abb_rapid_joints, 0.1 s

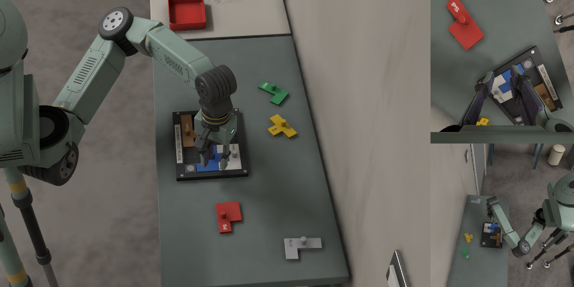R joints -57 109 68 116 63 100 63, 615 -41 969, 0 0 -100, -79 61 0, 32. Torso joints 589. Base. Camera 426 -1115 2262, 11 65 -75, 98 -17 0
MoveAbsJ [-56.9,108.8,68.3,115.6,63.1,100.2,63.0], vmax, fine, tool0;
g_MoveTo 31.7;
Set_torso [588.9];
Set_base [0.0,0.0,0.0];

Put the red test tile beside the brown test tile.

MoveAbsJ [-49.1,110.2,69.7,114.4,62.8,98.8,61.2], vmax, fine, tool0;
Set_base [-0.2,-0.1,0.0];
